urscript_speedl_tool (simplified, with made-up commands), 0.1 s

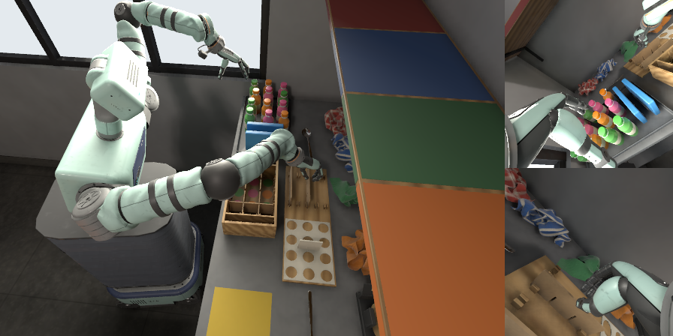R 209 773 591, 12 99 -2, 98 -13 -12, 11, tips 12 28 104, 18 51 105, 4 51 105. L -67 593 928, 0 100 0, -100 0 -6, 81, tips 13 10 103, 18 -89 104, 3 -90 105. Base. Camera 1645, 1 77 63, 100 -1 0

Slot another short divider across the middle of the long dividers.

right: speedl(in_tool([-0.002, 0.007, 0.014, 0.02, 0.02, -0.06]), a=5)
right: rq_move(221)
right: set_thumb([0.000, 0.000, 0.000])
right: set_index([0.000, 0.000, 0.000])
right: set_middle([0.000, 0.000, 0.000])
left: speedl(in_tool([0.000, 0.000, 0.000, 0.00, 0.00, 0.00]), a=5)
left: rq_move(0)
left: set_thumb([0.000, 0.000, 0.000])
left: set_index([0.000, 0.000, 0.000])
left: set_middle([0.000, 0.000, 0.000])
set_base([0.000, 0.000, 0.00])
